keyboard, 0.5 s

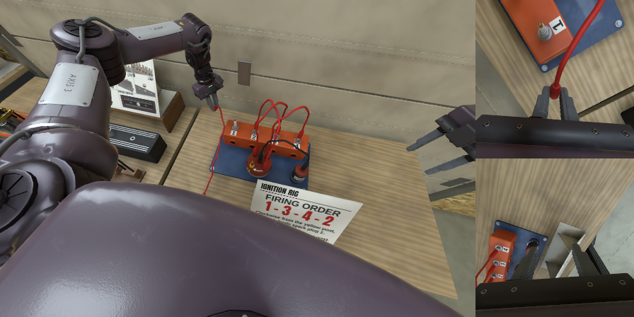R 451 357 194, -14 99 -3, 21 0 -98, 54. L -103 533 549, 15 98 -10, -77 5 -64, 16. Base. Camera 1519, 0 88 48, 100 0 0

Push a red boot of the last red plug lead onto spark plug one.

L> d24 r22 s19 k10 q9 l10 x16
